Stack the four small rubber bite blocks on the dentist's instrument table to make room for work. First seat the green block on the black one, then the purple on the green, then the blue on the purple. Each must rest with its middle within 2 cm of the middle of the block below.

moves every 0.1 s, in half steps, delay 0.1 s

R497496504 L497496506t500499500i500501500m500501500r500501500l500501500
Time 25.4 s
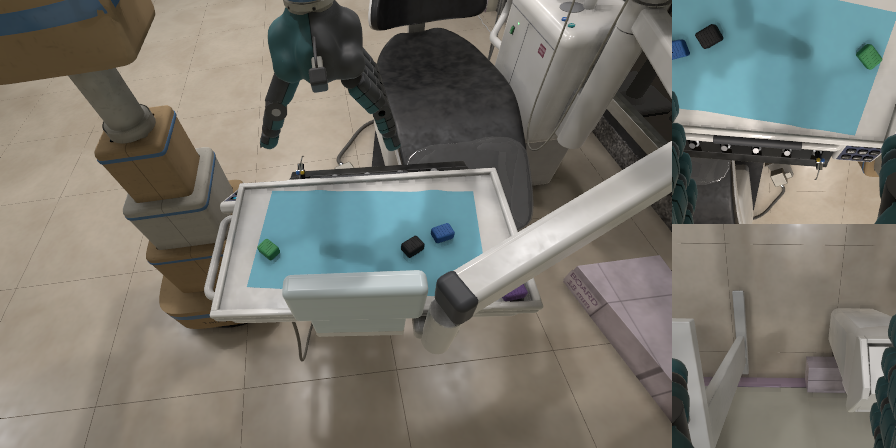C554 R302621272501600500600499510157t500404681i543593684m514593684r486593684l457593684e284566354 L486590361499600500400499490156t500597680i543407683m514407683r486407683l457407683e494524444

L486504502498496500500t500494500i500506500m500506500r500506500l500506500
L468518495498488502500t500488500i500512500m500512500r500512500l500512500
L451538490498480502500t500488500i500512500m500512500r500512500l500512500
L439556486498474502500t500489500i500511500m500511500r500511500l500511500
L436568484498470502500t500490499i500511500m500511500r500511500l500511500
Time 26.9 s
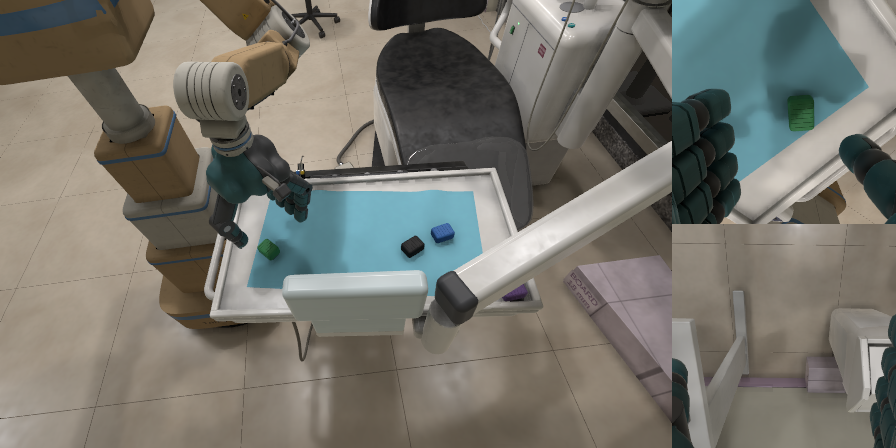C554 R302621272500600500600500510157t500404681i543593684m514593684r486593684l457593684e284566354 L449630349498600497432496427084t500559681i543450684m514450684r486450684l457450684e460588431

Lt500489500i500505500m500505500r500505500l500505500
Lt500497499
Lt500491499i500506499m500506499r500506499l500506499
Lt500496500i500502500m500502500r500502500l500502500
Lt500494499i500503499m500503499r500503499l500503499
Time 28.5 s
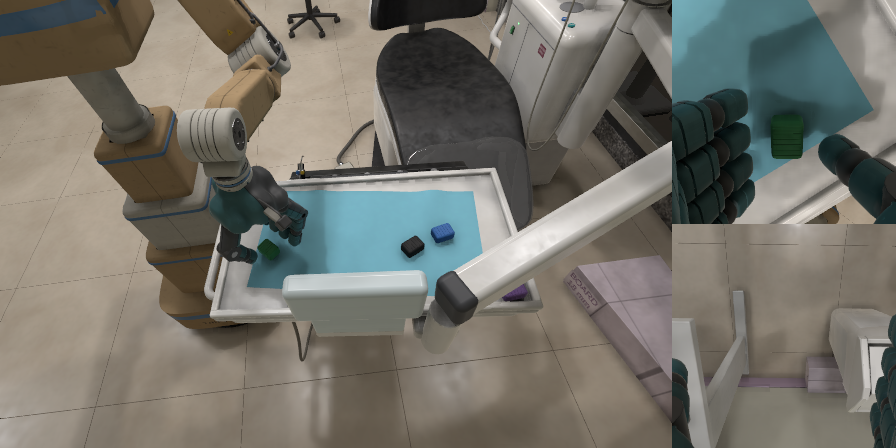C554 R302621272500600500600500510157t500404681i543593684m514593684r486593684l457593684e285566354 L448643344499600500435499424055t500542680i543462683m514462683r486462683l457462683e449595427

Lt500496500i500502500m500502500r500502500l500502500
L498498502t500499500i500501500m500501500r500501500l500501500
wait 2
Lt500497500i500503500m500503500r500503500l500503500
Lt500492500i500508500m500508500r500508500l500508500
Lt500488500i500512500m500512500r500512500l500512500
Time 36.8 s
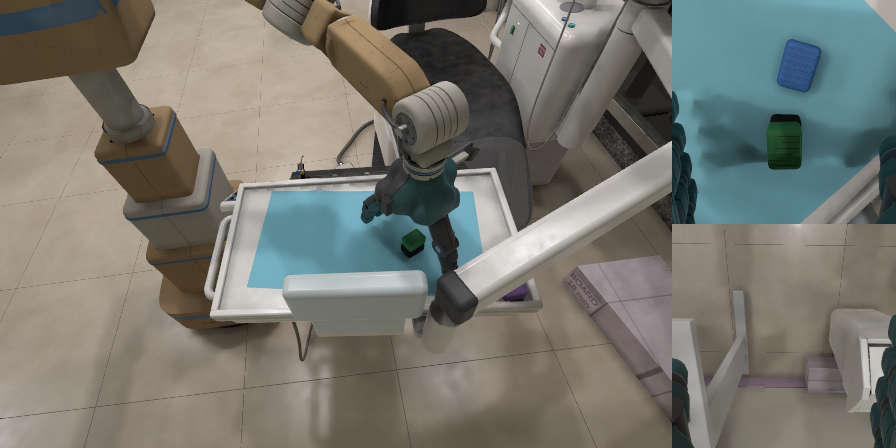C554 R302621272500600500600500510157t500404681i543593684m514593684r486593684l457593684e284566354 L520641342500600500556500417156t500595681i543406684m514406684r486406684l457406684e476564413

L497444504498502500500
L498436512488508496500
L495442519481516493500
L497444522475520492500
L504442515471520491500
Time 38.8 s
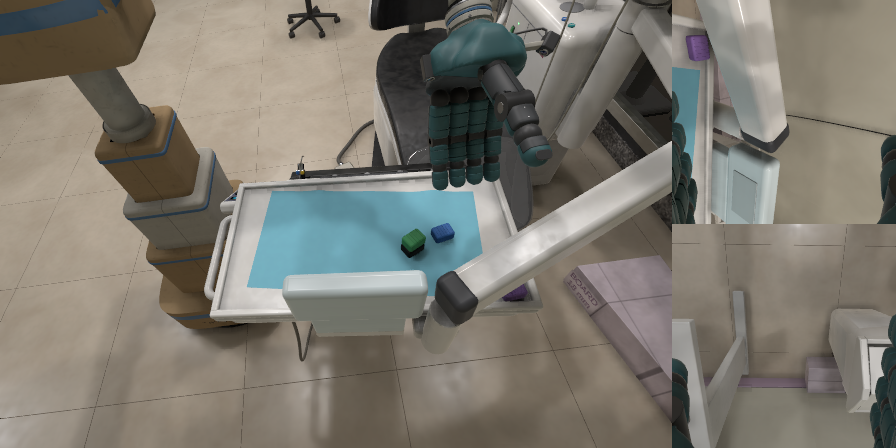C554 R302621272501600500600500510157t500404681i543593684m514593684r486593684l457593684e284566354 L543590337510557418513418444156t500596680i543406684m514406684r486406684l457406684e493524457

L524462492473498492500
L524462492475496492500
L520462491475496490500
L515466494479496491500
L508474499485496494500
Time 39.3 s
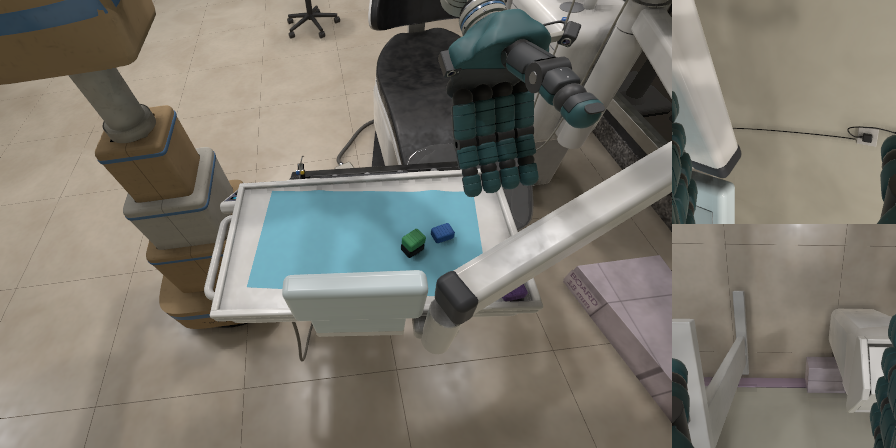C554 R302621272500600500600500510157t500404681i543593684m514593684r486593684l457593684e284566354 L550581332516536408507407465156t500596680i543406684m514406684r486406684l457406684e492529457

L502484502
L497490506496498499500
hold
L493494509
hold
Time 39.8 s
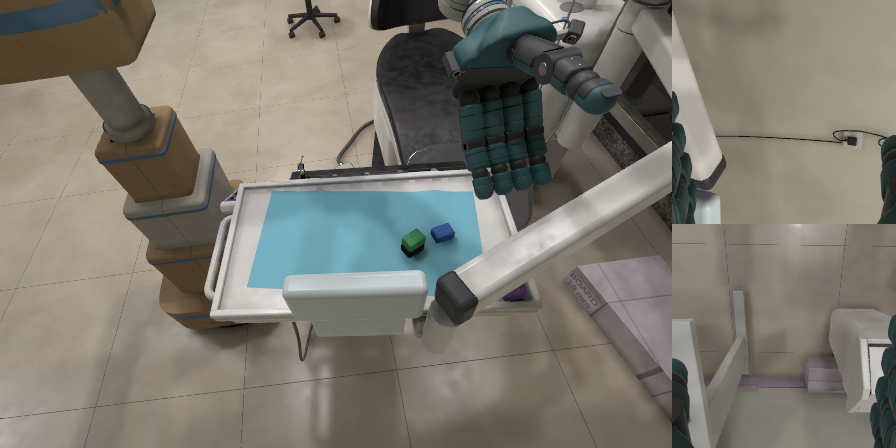C554 R302621272500600500600500510157t500404681i543593684m514593684r486593684l457593684e284566354 L552579331518531407506405470156t500596680i543406684m514406684r486406684l457406684e492532457

hold
R497504504e507496493 L494500509e499518494
R497516504e507508493 L494512509e499530494
R499530504e507524493 L493526507e499544494
R500540502e507532493 L493536507e499554494
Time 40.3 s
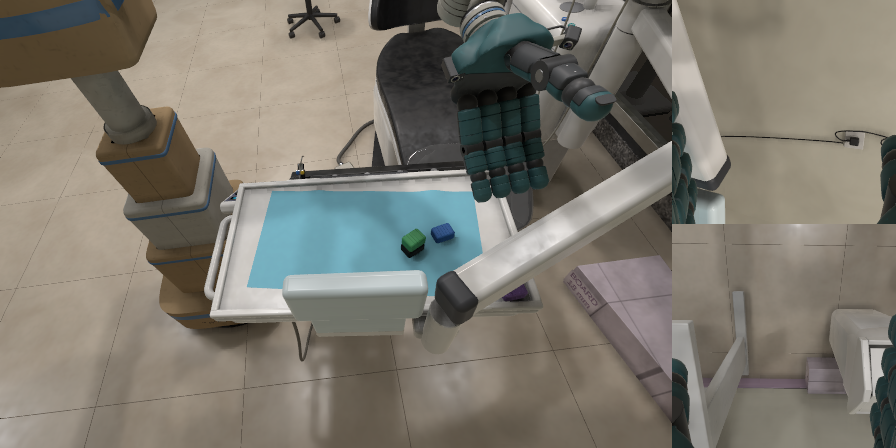C554 R301624272500600500600500510157t500404681i543593684m514593684r486593684l457593684e284568354 L552582331518531407506405470156t500596680i543406684m514406684r486406684l457406684e492534457

R498548502e507536493 L495544507e497562493
R497548504e507536495 L495546507e497564493
R497542504e507534495 L493540507e499556494
R497538504e507532493 L493534509e499550494
R497534504e507532493 L493530509e499546494
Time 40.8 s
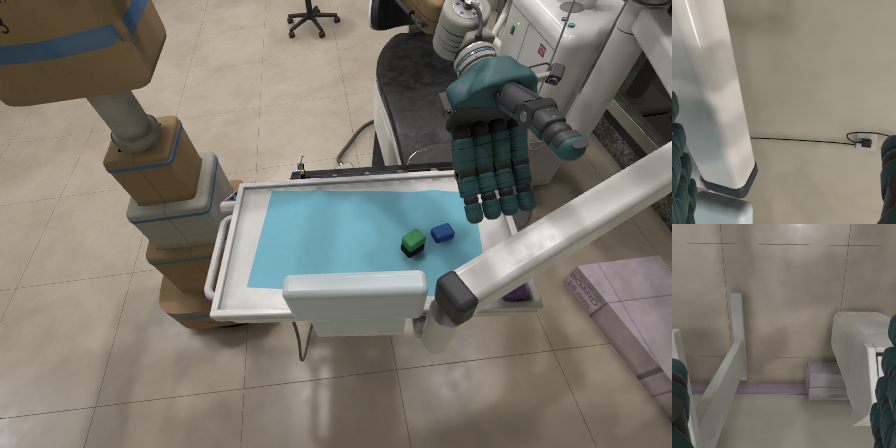C554 R302637272500600500600500510157t500404681i543593684m514593684r486593684l457593684e284579354 L552595331518531407506405470156t500596680i543406684m514406684r486406684l457406684e492547457

R497534504e507532493 L493532507e499548494
R498536502e507532493 L495534507e499550494
R498538502e507532493 L495534507e499550494
R498536502e505532493 L495532507e499546494
R497536504e505534493 L493532507e499546494
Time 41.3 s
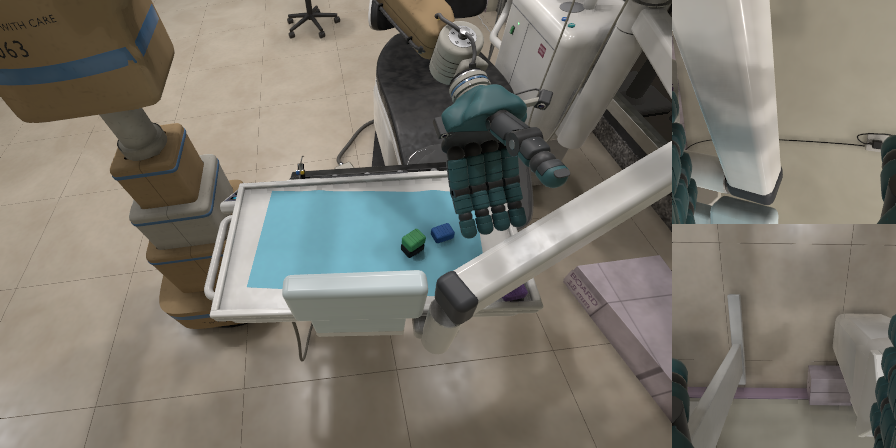C554 R302648272500600500600500510157t500404681i543593684m514593684r486593684l457593684e284591354 L552606331518531407506405470156t500596680i543406684m514406684r486406684l457406684e492557457

R497536504e505536493 L493534509e499548494
R497536504e505536493 L495534507e501546494
R499532504e505536493 L495530507e501542494
R500524502e506532491 L495518507e503530494
R498512502e506516491 L493506507
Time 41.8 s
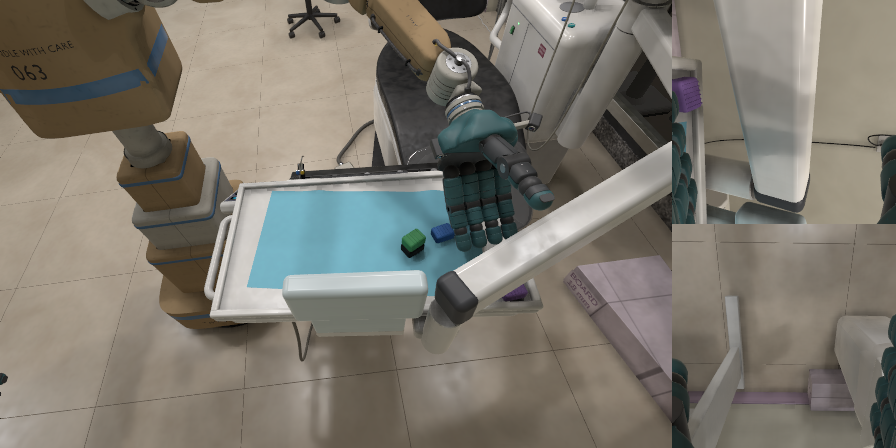C554 R302658272500600500600500510157t500404681i543593684m514593684r486593684l457593684e284603354 L552616331518531407506405470156t500596680i543406684m514406684r486406684l457406684e492567456

hold
L493492509
hold
hold
hold
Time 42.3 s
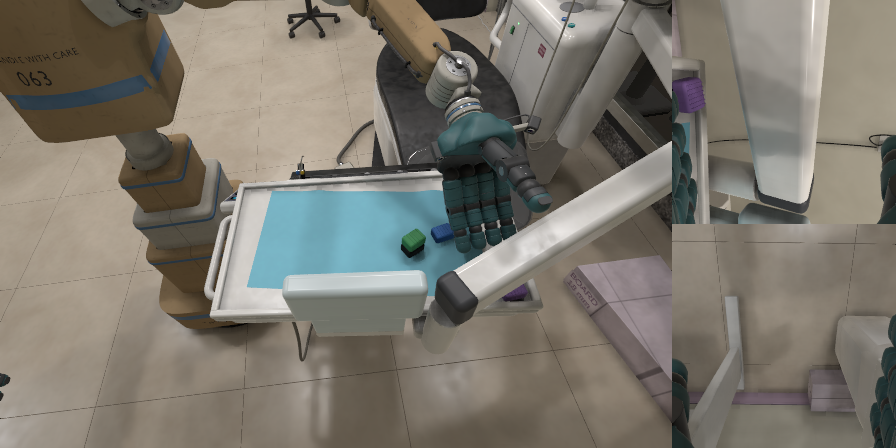C554 R301659272500600500600500510157t500404681i543593684m514593684r486593684l457593684e284606353 L552617331518531407506405470156t500596680i543406684m514406684r486406684l457406684e493568456

L496498487498500498500
L499502465496500497500
L504510450494498499500
L504514446492496499500
L504514448
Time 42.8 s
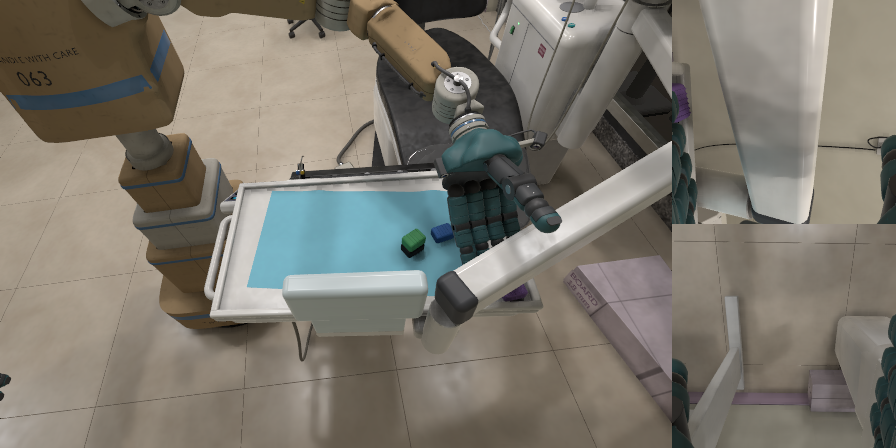C554 R302659272500600500599500510157t500404681i543593684m514593684r486593684l457593684e284606353 L553619322519528406505404472156t500596680i543406684m514406684r486406684l457406684e492578450

R497496504 L503514456496498499500
L504512464
L504512472
L501508478
L501506484
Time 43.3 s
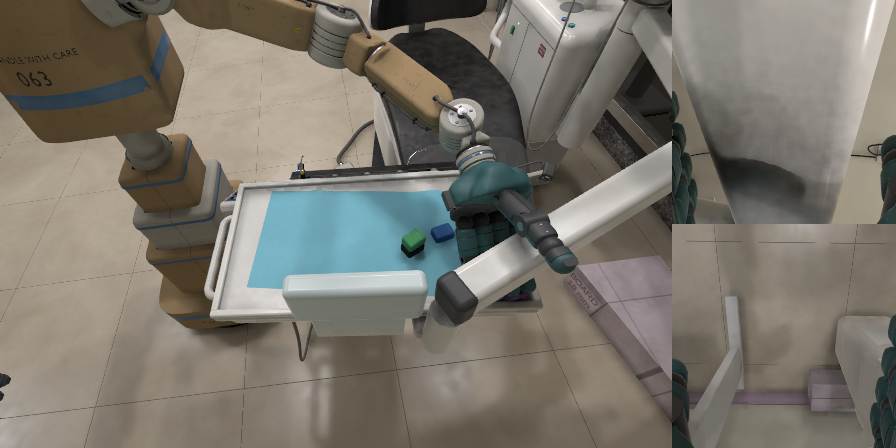C554 R302659272500600500600500510157t500404681i543593684m514593684r486593684l457593684e284606353 L555624309519525405505403475156t500596680i543407684m514407684r486407684l457407684e488590436

L500506488m500500499
L499506494i500499499m500499499r500499499l500499499
L500506500
L499502504
Li500496498
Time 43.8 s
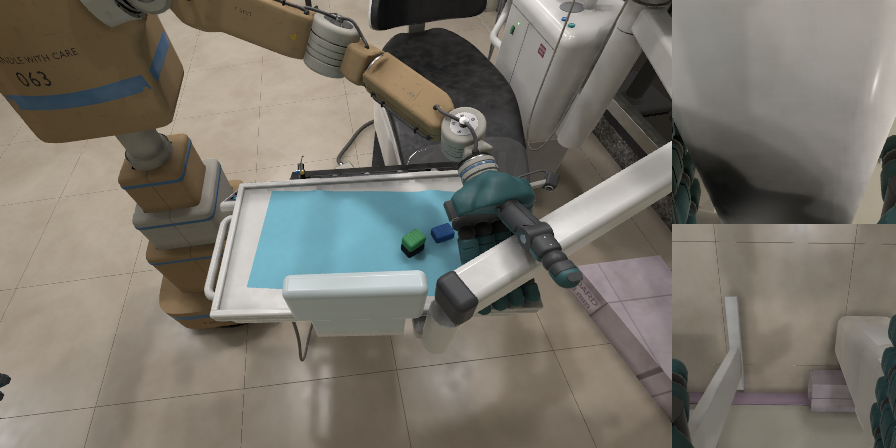C554 R302659272500600500600500510157t500404681i543593684m514593684r486593684l457593684e284606353 L555625306519526405504403475156t500596680i543409685m514409685r486409685l457409685e487592430

hold
Li500495498
L497496508
L496494512i500495497
L497492518i500495497
L496494524502500502500i500495497
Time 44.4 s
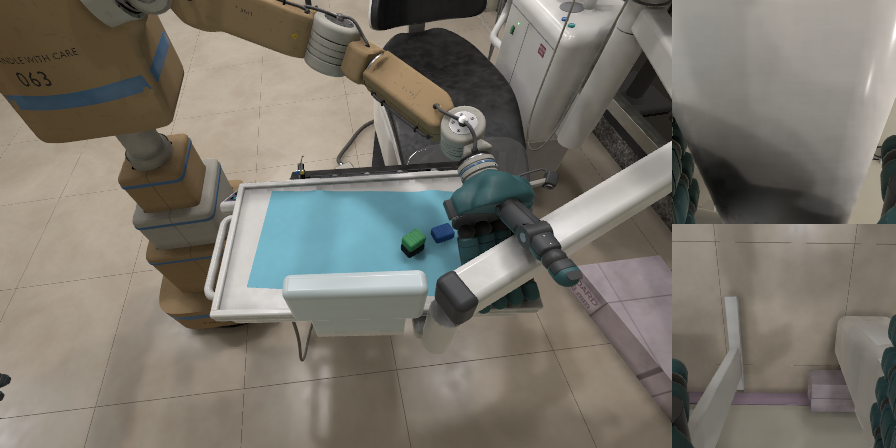C554 R302659272500600500599500510157t500404681i543593684m514593684r486593684l457593684e284606353 L555625307520526405504403474156t500596680i543408684m514408684r486408684l457408684e487592431

L493496529i500495498
L491496533502500500500
L493496533504500501500i500495498
L493496529
L495496519m500499500
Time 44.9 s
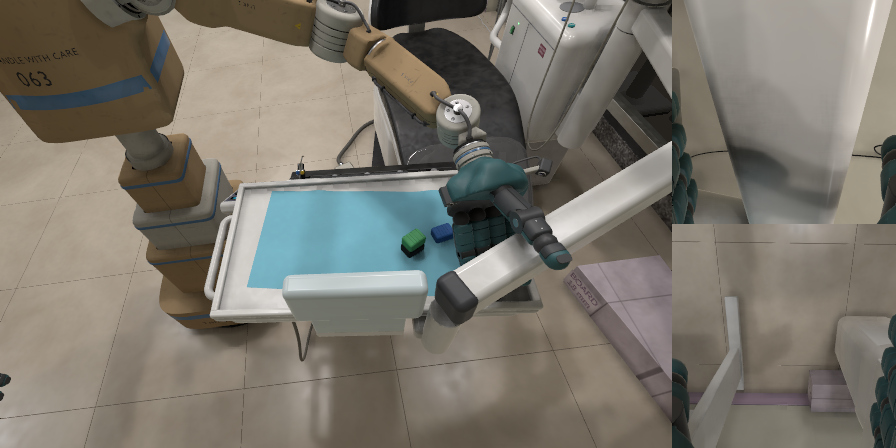C554 R302659272500600500600500510157t500404681i543593684m514593684r486593684l457593684e284606353 L554624313520529406505404472156t500596680i543407684m514407684r486407684l457407684e489589439

Li500495498
hold
hold
L496498514504500503500
L497498522506500503500
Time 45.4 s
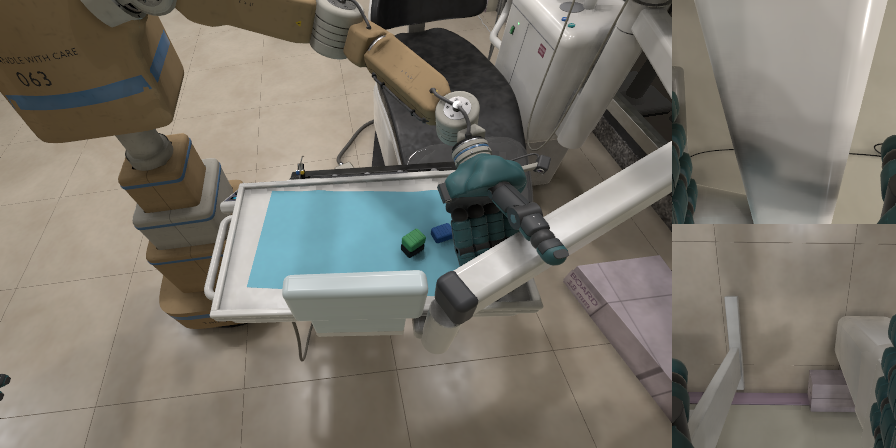C554 R302659272500600500600500510157t500404681i543593684m514593684r486593684l457593684e284606353 L554624315519529406505404472156t500596680i543407684m514407684r486407684l457407684e489588441

L495498530510498502500
L494500538512498502500
L491500543514498504500m500499500
L491500545514500504500i500494497
L491502547514500504500
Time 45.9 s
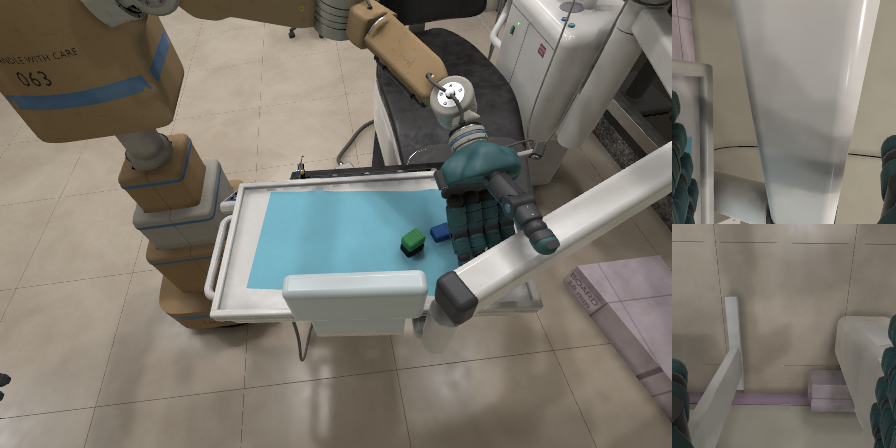C554 R302659272500600500600500510157t500404681i543593684m514593684r486593684l457593684e284606353 L553625322520538410507408463156t500596680i543407684m514407684r486407684l457407684e491581447

L491502547514498504500
L490500549512498504500
L488500551508500503500
L487500546504500503500
L488500539i500493496m500498499
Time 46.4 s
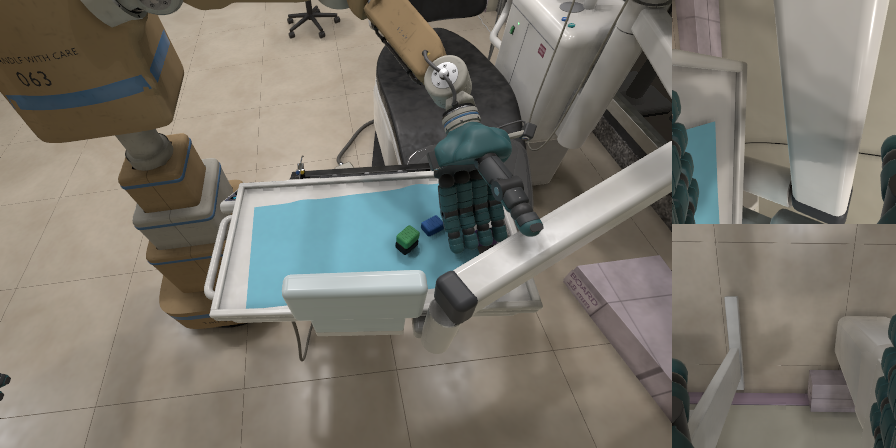C554 R302659272501600500600500510157t500404681i543593684m514593684r486593684l457593684e284606353 L551626333520546413508411455156t500596680i543408684m514408684r486408684l457408684e493569455

L492500527501498504500i500492496
hold
L494498513
Li500490495
L496498514
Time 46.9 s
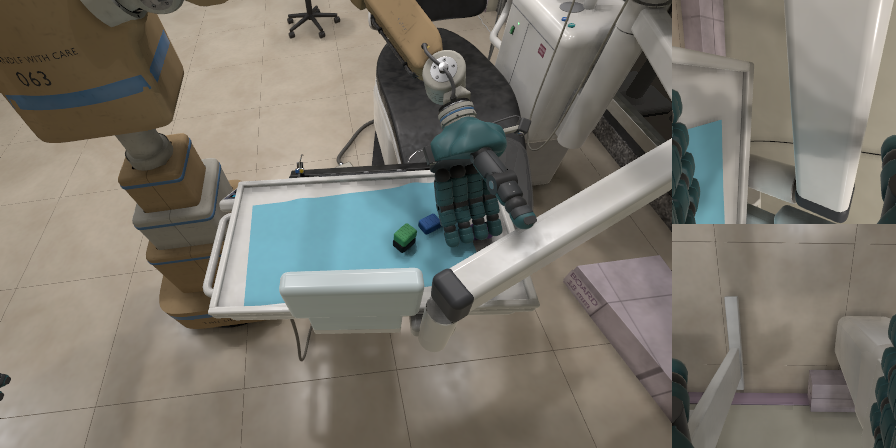C554 R302659272501600500600500510157t500404681i543593684m514593684r486593684l457593684e284606353 L550626336520547414509412454156t500596680i543409684m514409684r486409684l457409684e493564457

Li500489495
hold
hold
L495470507500500500500t500497500i500496497m500501499r500501499l500501499
L493448505502500498500t500491500i500506499m500507499r500507499l500507499
L489450517510502500500t500488500i500512500m500513500r500513500l500513500
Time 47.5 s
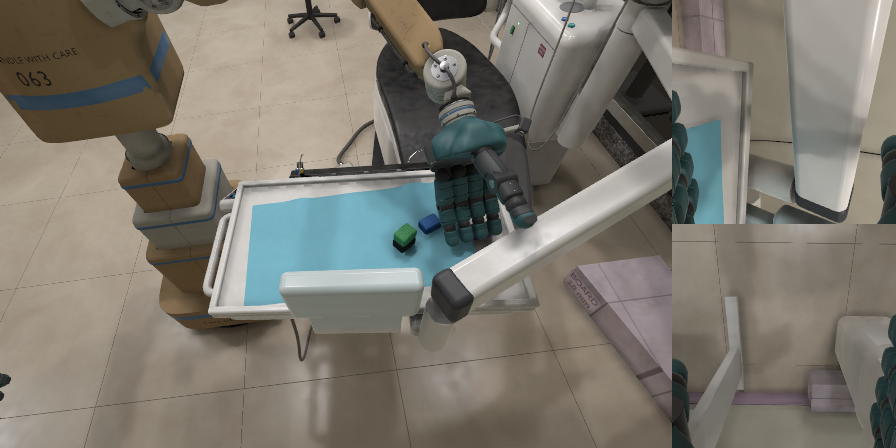C554 R302659272500600500600500510157t500404681i543593684m514593684r486593684l457593684e284606353 L551625336520547414510412454156t500596680i543407683m514407683r486407683l457407683e493562457

L487474534520502501500t500489499i500513500m500513500r500513500l500513500
L488490539524502500500t500489499i500512500m500512500r500512500l500512500
L488494535522502499500t500489499i500512500m500512500r500512500l500512500
L491494531520502499500t500488500i500512500m500512500r500512500l500512500
L494492527520502501500t500488500i500512500m500512500r500512500l500512500
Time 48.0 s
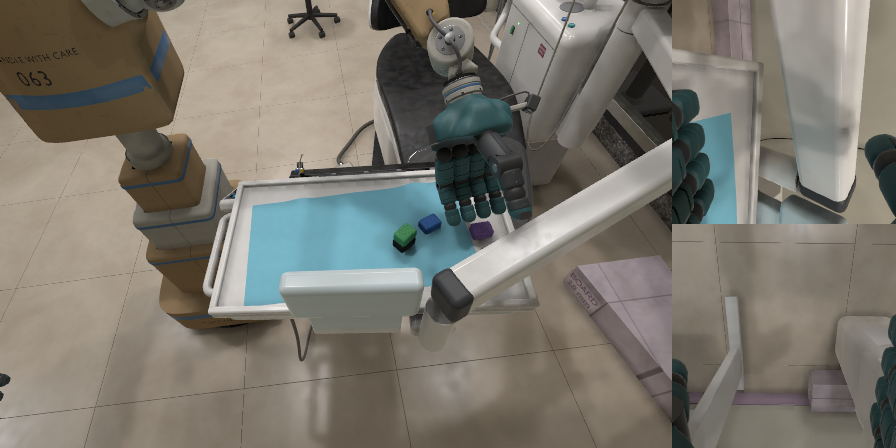C554 R301659272500600500600500510157t500404681i543593684m514593684r486593684l457593684e284606353 L550620341519560422509420440130t500581680i543425683m514425683r486425683l457425683e492542452

L494490525520502501500t500488500i500512500m500512500r500512500l500512500
L494490525522502499500t500488500i500512500m500512500r500512500l500512500
L491492529524502500500t500488500i500512500m500512500r500512500l500512500
L495494532526502500500t500488500i500512500m500512500r500512500l500512500
L497498532528502500500t500488500i500512500m500512500r500512500l500512500
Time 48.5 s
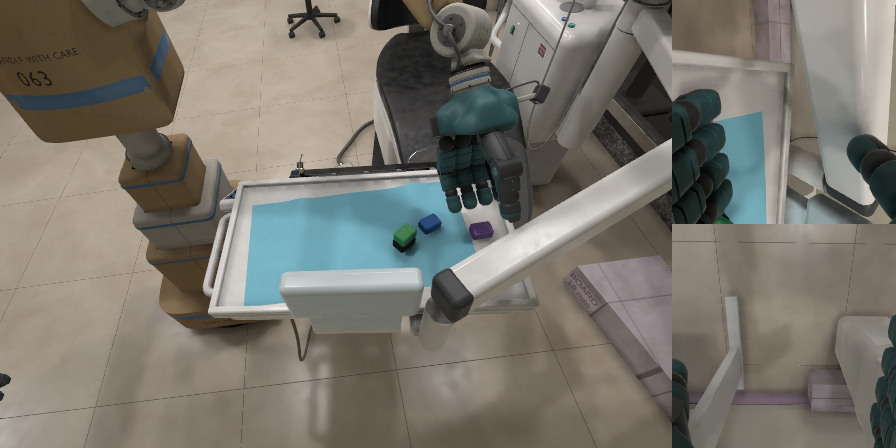C554 R302659272500600500600500510157t500404681i543593684m514593684r486593684l457593684e284606353 L551621346517575436507434425098t500565680i543442683m514442683r486442683l457442683e492538449

L499502530529500498500t500488500i500511500m500511500r500511500l500511500
L502504529529500498500t500488500i500505500m500505500r500505500l500505500
L500504524526500500500t500490500i500505500m500505500r500505500l500505500
L501508520526502500500t500497500i500502500m500502500r500502500l500502500
L501512516528502500500t500499500
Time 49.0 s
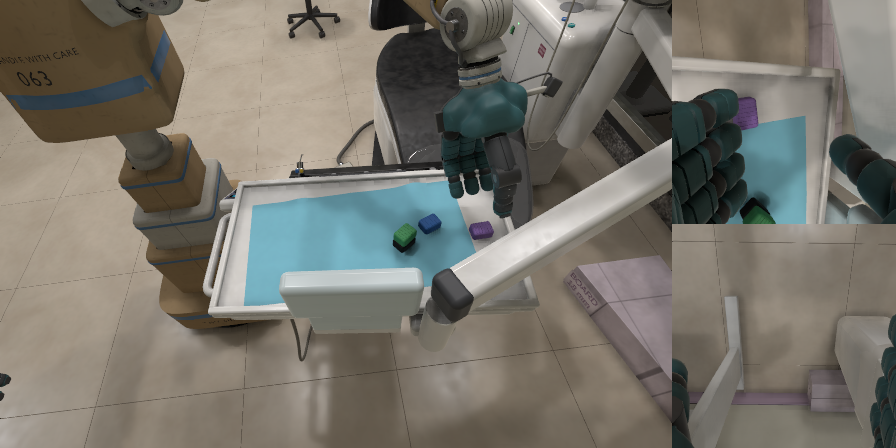C554 R302659272500600500599500510157t500404681i543593684m514593684r486593684l457593684e284606353 L553623351516589457506456411071t500551680i543454683m514454683r486454683l457454683e494551448

L500514514530502501500t500498500
L498516512532502501500t500493500i500503500m500503500r500503500l500503500
L499518508532502501500t500499500i500501500m500501500r500501500l500501500
L497520504530502501500t500495500i500503500m500503500r500503500l500503500
L496520501530502501500t500499500i500499500m500499500r500499500l500499500
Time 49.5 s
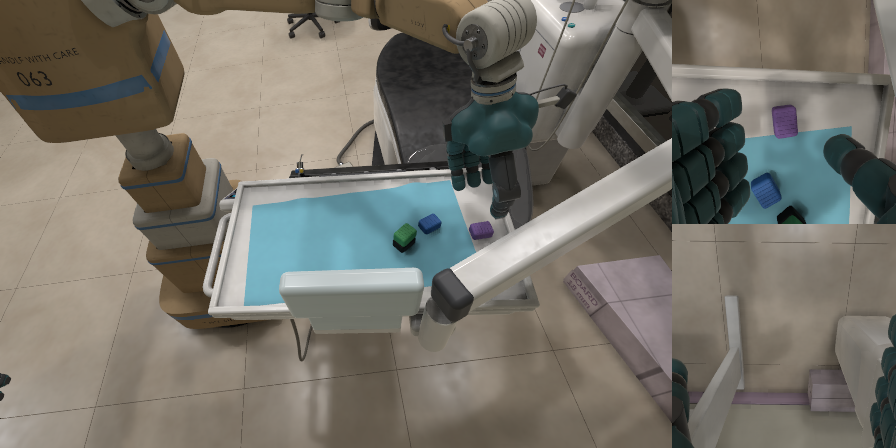C554 R302659272500600500600500510157t500404681i543593684m514593684r486593684l457593684e284606353 L555628355515597484505483402064t500547680i543457684m514457684r486457684l457457684e493569432

L494518499528502500500t500499500
L492514497522504499500t500501500i500499500m500499500r500499500l500499500
L490510498516504499500
L490504500510502500500
hold
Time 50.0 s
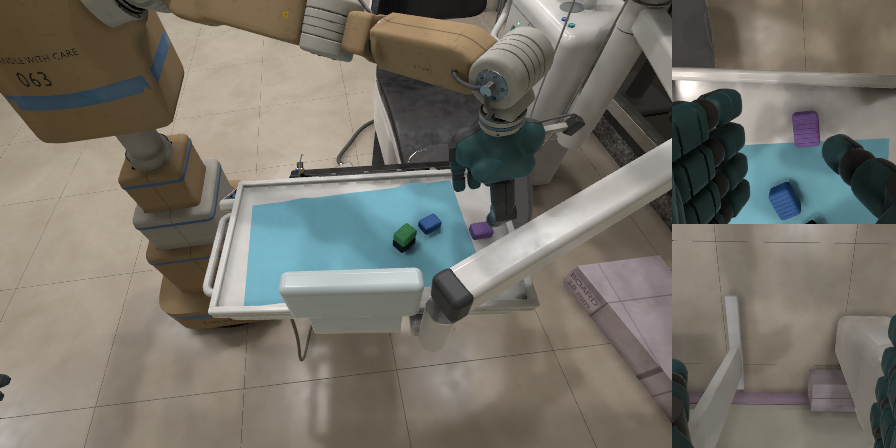C554 R302659272500600500600500510157t500404681i543593684m514593684r486593684l457593684e284606353 L555632354515599506503506400063t500546680i543457684m514457684r486457684l457457684e488574411

hold
hold
L495520493498508498500t500495500i500505500m500505500r500505500l500505500
L497542481498514498500t500496500i500502500m500502500r500502500l500502500
L495550481498512498500t500498500i500502500m500502500r500502500l500502500
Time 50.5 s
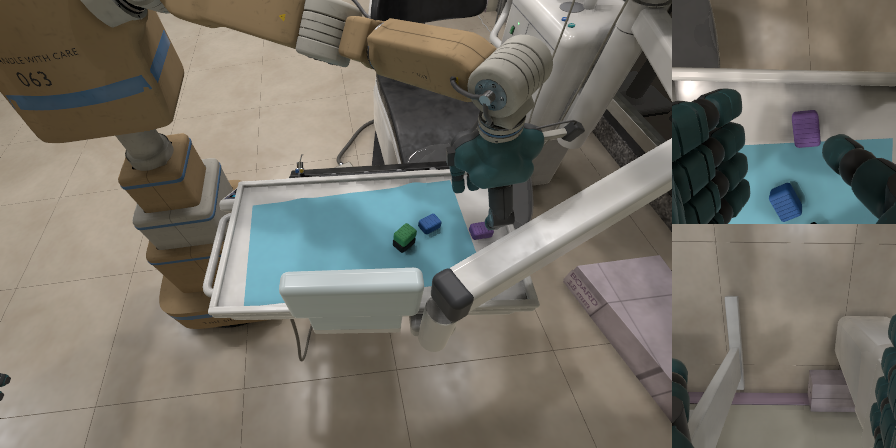C554 R302659272500600500600500510157t500404681i543593684m514593684r486593684l457593684e284606353 L555634353515599507500507400063t500546680i543457684m514457684r486457684l457457684e487575409

L494542485t500498500i500501500m500501500r500501500l500501500
R497496504 L495530495t500493498i500504499m500504499r500504499l500504499
L494518499t500498500i500501500m500501500r500501500l500501500
L493506503t500494499i500503500m500503500r500503500l500503500
Lt500501500i500501500m500501500r500501500l500501500
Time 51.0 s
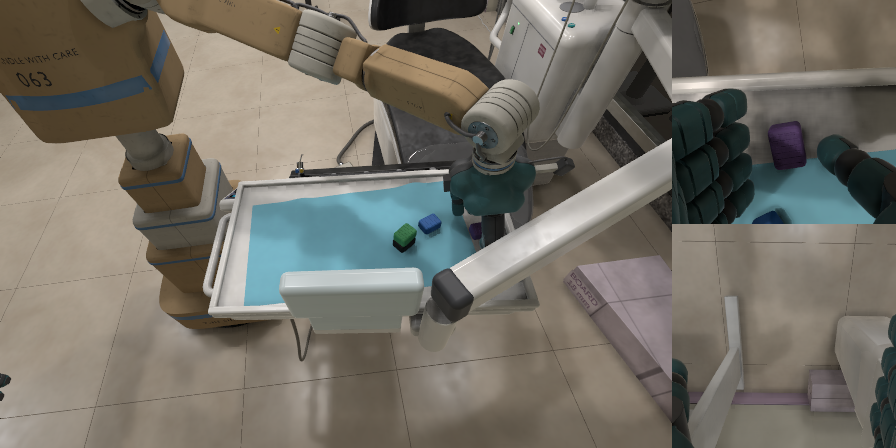C554 R302659272500600500599500510157t500404681i543593684m514593684r486593684l457593684e284606353 L555646349516598506495507400054t500541680i543461683m514461683r486461683l457461683e484579404

L495494505i500501500m500501500r500501500l500501500
hold
L493494505500500500500t500498500i500502500m500502500r500502500l500502500
L493494505t500492500i500508500m500508500r500508500l500508500
Lt500489500i500512500m500512500r500512500l500512500
Lt500489500i500512500m500512500r500512500l500512500
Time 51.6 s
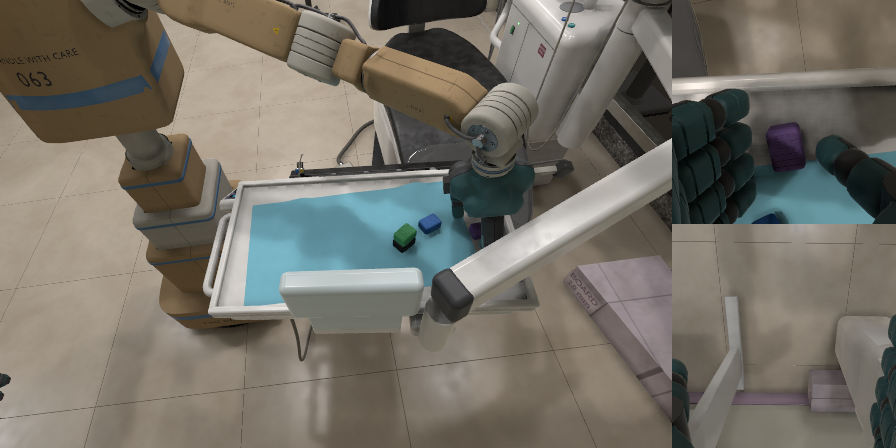C554 R302659272500600500600500510157t500404681i543593684m514593684r486593684l457593684e284606353 L555646348516598506494507400050t500540680i543464683m514464683r486464683l457464683e483579403

Lt500489500i500512500m500512500r500512500l500512500
Lt500490500i500505500m500505500r500505500l500505500
Lt500500501i500505500m500501500r500505500l500505500
Lt500499500i500500499m500500499r500500499l500500499
Lt500494498i500503499m500503499r500503499l500503499
